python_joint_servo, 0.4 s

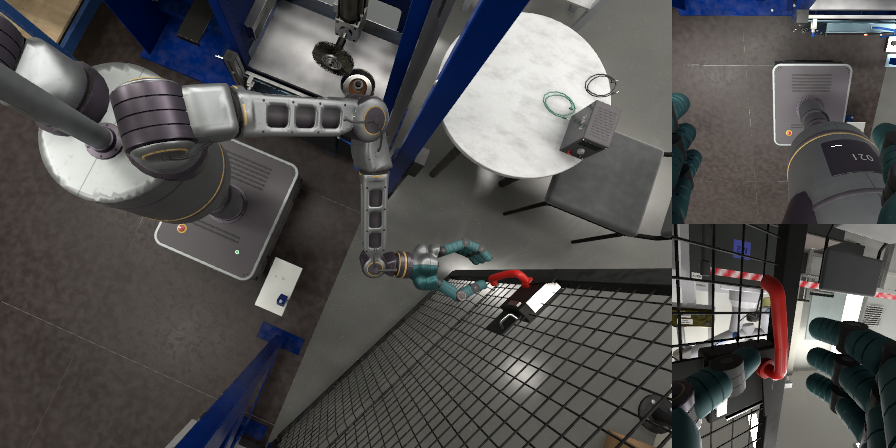R joints 52 101 -68 89 29 -80 -39, 85 -1046 341, 31 -94 -12, 94 33 -13, 53, tips 0 -42 232, 37 40 234, 0 39 235, -37 40 234. L joints -76 -8 -60 143 -34 52 130, 354 188 706, 0 0 -100, 0 -100 0, 202, tips 0 120 232, 37 -117 235, 0 -117 235, -37 -117 235. Torso joints 281. Camera -96 -615 1538, 12 4 -99, 39 -92 1
right.servo_j([0.904, 1.759, -1.184, 1.561, 0.502, -1.402, -0.679])
right.gripper.move(0.053)
right.move_thumb(0.000, -0.042, 0.232)
right.move_index(0.037, 0.040, 0.234)
right.move_middle(0.000, 0.039, 0.235)
right.move_ring(-0.037, 0.040, 0.234)
left.servo_j([-1.322, -0.133, -1.052, 2.503, -0.589, 0.900, 2.267])
left.gripper.move(0.202)
left.move_thumb(0.000, 0.120, 0.232)
left.move_index(0.037, -0.117, 0.235)
left.move_middle(0.000, -0.117, 0.235)
left.move_ring(-0.037, -0.117, 0.235)
torso.move(0.281)

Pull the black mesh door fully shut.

right.servo_j([0.959, 1.745, -1.219, 1.390, 0.488, -1.271, -0.707])
right.gripper.move(0.042)
right.move_thumb(0.000, -0.037, 0.232)
right.move_index(0.037, 0.035, 0.235)
right.move_middle(0.000, 0.033, 0.235)
right.move_ring(-0.037, 0.035, 0.234)
left.servo_j([-1.322, -0.130, -1.053, 2.503, -0.589, 0.898, 2.267])
left.move_index(0.037, -0.117, 0.234)
left.move_middle(0.000, -0.117, 0.234)
left.move_ring(-0.037, -0.117, 0.234)
